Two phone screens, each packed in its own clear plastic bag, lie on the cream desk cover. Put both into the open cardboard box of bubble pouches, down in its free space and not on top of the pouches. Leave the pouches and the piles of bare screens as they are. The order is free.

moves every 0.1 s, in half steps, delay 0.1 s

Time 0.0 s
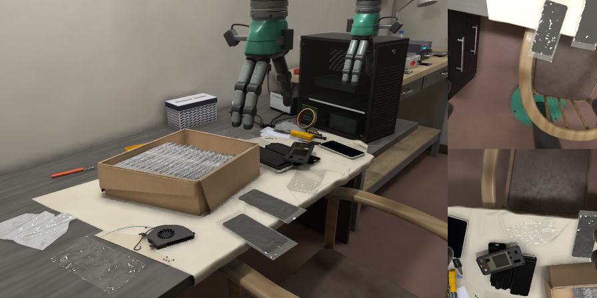C523 R587549484499600499441498419126t500425646i512574647m488574647e634462446 L516546404499600499561501579126t500575645i512426647m488426647e564459363

hold
R485514480502512506500t500506500i500494500m500494500 L483496480500496500500
R465532451506532518500t500512500i500489500m500489500 L461488447500490500500
R448544431511546526500t500511500i500489500m500489500 L444482421500486500500
R444544425511550528500t500509499i500490499m500490499 L440480416500486500500
R442542423511550528500t500507500i500489500m500489500 L440480414500486500500
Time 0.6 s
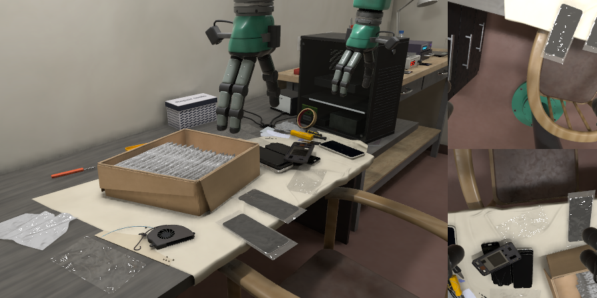C523 R579556474487599505424494435108t500437646i512562647m488562647e634462438 L508543393499600499556501583126t500575645i512426647m488426647e561458357

R444544423509550528500t500506500i500489500m500489500 L440480412500486500500
R446546421511552530500t500506500i500488500m500488500 L440478412498486500500
R446546421511552530500t500507500i500489500m500489500 L440478414498486500500
R444546423511550530500t500507500i500489500m500489500 L438478412498486502500
R442548425511550530500t500508500i500488500m500488500 L442478411498486502500
